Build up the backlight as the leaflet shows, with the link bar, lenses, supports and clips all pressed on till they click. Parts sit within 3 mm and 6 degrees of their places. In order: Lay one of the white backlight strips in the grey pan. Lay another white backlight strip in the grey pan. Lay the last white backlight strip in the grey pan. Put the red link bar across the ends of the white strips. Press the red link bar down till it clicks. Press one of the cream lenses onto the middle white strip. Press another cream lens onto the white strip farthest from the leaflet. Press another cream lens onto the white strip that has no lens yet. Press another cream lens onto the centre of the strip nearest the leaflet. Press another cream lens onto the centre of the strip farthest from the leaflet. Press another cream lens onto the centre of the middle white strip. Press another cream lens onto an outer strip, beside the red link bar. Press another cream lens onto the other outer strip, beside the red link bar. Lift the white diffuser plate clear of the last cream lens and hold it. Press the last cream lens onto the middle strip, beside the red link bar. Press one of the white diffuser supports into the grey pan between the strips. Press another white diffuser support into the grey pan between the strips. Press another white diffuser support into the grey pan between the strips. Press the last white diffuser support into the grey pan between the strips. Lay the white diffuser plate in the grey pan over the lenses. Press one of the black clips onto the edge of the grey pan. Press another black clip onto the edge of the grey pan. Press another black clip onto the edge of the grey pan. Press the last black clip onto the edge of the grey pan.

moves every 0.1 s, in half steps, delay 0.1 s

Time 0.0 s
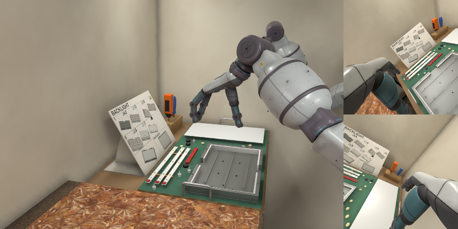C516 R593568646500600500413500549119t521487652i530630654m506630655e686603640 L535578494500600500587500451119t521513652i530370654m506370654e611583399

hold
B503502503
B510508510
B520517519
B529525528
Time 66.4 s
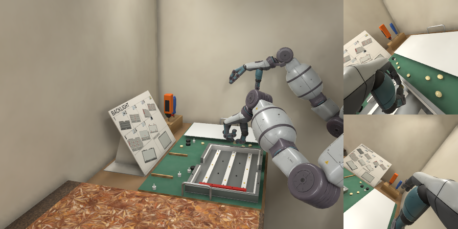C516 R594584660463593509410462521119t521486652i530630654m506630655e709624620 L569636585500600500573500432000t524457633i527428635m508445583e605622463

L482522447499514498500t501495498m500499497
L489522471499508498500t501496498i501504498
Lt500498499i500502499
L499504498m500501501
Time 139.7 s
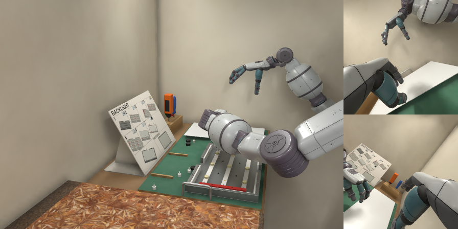C516 R594584660463593509410462521119t521486652i530630654m506630655e709624620 L561632626518581556475559423031t521468653i529416654m506416654e584600473

L500500500
L501504502
L502516503
L504534502
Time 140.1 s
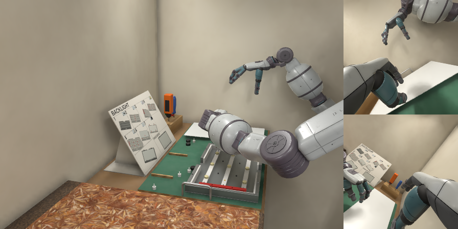C516 R594584660463593509410462521119t521486652i530630654m506630655e709624620 L561632626518581556475559423031t521468653i529416654m506416654e584600473

L503544500
L500538500
L501522504
L504512509
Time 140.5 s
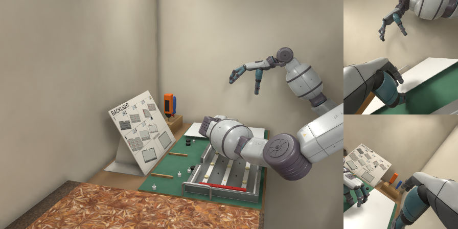C516 R594584660463593509410462521119t521486652i530630654m506630655e709624620 L561641626518581556475559423031t521468653i529416654m506416654e587603475

L506504515e498494514
L507504520
L506504523
L508504521
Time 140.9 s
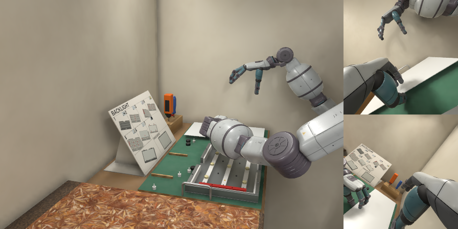C516 R594584659463593509410462521119t521486652i530630654m506630655e709624620 L562641629518581556475559423031t521467653i529416654m506416654e587603477

L507504517504500499500t500501500
L505504511510500498500
L503504508514500495500
L502504506514500495500
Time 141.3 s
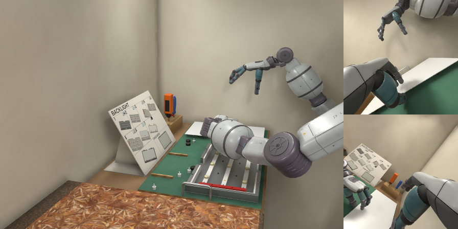C516 R594584660463593509410462521119t521486652i530630654m506630655e709624620 L563641631519578559476562425031t521468653i529416654m506416654e589604480

L503504508514500495500
L505504511514500495500
L506504515512500496500
L507504517
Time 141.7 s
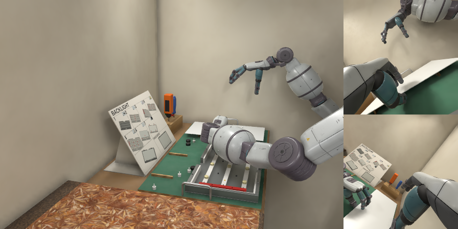C516 R594584659463593509410462521119t521486652i530630654m506630655e709624620 L564640633522572566478569431031t521468653i529416654m506416654e594608482

L504504517
L504502517
L507502517
L506502515
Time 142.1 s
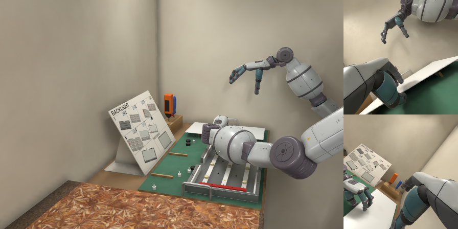C516 R594583660463593509410462521119t521486652i530630654m506630655e709624620 L565641636522571567478571433031t522467653i529416654m506416654e596609486

L502502510t499501501
hold
hold
hold
